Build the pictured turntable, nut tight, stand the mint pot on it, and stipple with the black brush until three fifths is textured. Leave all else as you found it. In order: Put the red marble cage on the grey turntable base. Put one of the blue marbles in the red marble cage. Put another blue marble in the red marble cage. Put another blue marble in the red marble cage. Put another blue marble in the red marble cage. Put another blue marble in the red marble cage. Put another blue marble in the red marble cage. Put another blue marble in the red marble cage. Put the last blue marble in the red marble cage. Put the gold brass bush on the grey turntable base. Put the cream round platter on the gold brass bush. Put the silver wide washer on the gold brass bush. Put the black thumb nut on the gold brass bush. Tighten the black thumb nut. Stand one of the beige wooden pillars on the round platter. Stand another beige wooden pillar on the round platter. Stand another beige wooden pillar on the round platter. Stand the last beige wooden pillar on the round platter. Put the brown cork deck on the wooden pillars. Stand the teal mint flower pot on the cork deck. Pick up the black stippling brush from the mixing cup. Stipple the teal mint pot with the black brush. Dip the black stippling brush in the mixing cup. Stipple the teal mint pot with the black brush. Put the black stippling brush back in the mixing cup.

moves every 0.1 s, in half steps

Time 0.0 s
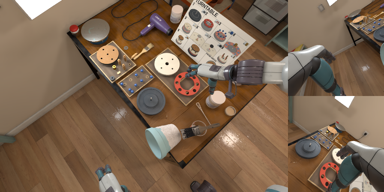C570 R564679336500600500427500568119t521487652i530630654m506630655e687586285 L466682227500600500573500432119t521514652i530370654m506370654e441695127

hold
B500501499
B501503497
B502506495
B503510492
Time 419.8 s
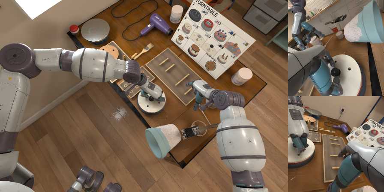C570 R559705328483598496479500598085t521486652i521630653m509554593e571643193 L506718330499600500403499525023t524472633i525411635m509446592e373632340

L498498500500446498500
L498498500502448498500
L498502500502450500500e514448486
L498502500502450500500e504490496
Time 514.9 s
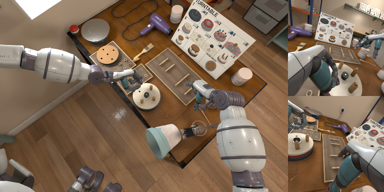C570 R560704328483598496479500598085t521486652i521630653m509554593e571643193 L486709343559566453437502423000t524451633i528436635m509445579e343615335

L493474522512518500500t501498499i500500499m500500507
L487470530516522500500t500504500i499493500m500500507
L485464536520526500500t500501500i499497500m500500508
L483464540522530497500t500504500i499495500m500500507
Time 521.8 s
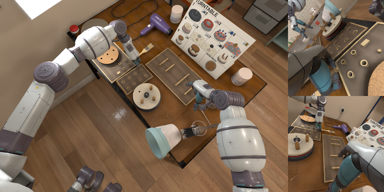C570 R559704328483598496479500598085t521486652i521630653m509554593e571643193 L479732402517598512441500581003t525460633i527427636m509446586e386664338

L500492500i501506497m500500496
L500490500t500497499i500504498m500500496
L500486500i500503499m500499498e494486504
L500484500
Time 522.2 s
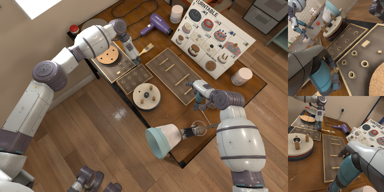C570 R559704328483598496479500598085t521486652i521630653m509554593e571643193 L479730402517598512441500581003t524460633i527427636m509446581e386663338

L500480500m500499501
L502480500
L500482502
L500482502
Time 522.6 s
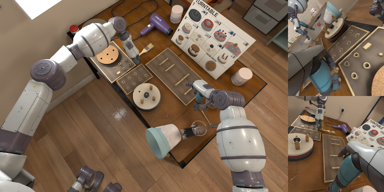C570 R559704328483599496479500598085t521486652i521630653m509554593e571643193 L479726403517598512441500581004t524460633i527427636m509445582e385661339

L500482500
L500484498
L500490498
hold
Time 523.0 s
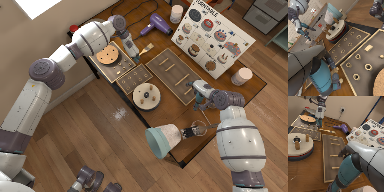C570 R559704328483598496479500598085t521486652i521630653m509554593e571643193 L479724402517598512442500581004t524460633i527427636m509445582e384660339

hold
hold
L500492500496496500500
L502480496494494500500
L502466492490490500500
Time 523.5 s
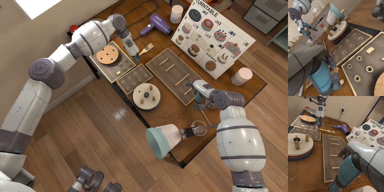C570 R559704328483598496479500598085t521486652i521630653m509554593e571643193 L479721402516598510439502580004t524460633i527427636m509445582e384659339

L502456488486486500500
L500446486480480500500e484480504
L500442482476478501500
L501450476474474501500i501504498m500500501
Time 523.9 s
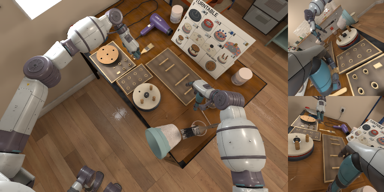C570 R559704328483598496479500598085t521486652i521630653m509554593e571643193 L479711398515599498429512569004t524460633i527427636m509445582e381656340

L503464472472474501500t501496499i501505498m500501500
L501480472470472501500i501505497m500500499
L503488472470472501500t501495498i501506497m500499497
L503494472472472501500t501494498e460510503
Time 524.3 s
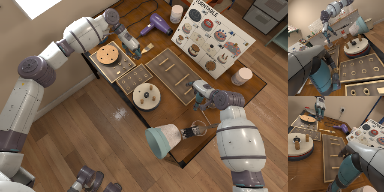C570 R559704328483598496479500598085t521486652i521630653m509554593e571643193 L480706392515597482417523550004t524460633i527427635m509444580e374657341

L505494470472474501500t501493498i501506497
L503496470472472501500m500500499
L503498470470472501500
L501496472470472499500i501507497
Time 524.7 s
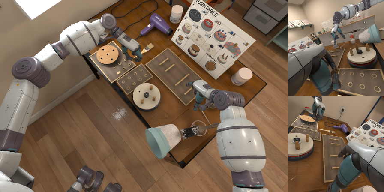C570 R559704328483598496479500598085t521486652i521630653m509554593e571643193 L481705386518593468409528531003t524460633i527427635m509444579e366659341

L501494472472472499500
L501496470472472501500
L503494468472472501500e448526495
L503494468472472501500
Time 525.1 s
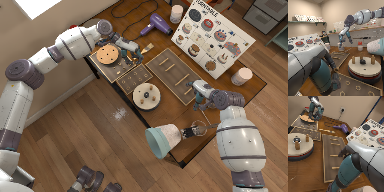C570 R559704328483598496479500598085t521486652i521630653m509554593e571643193 L482704379525586455405531507003t524460633i527427636m509444579e356663341

L501496470472472499500
L501494470472472499500
L499498468472472501500e448522489
L499496468472472501500
